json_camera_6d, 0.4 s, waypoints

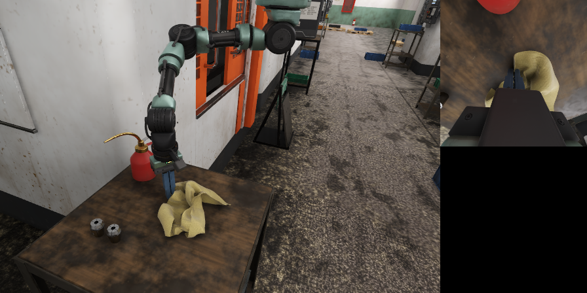R -148 140 768, -1 85 53, 86 -26 44, 2. Camera 1412, 5 -86 -51
{"arm": {"position": [-0.148, 0.140, 0.768], "rotation": [-0.514, -0.462, 0.723, 0.858, -0.262, 0.442], "gripper": 0.002}}

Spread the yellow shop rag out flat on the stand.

{"arm": {"position": [-0.136, 0.102, 0.735], "rotation": [-0.514, -0.463, 0.723, 0.857, -0.246, 0.452], "gripper": 0.003}}
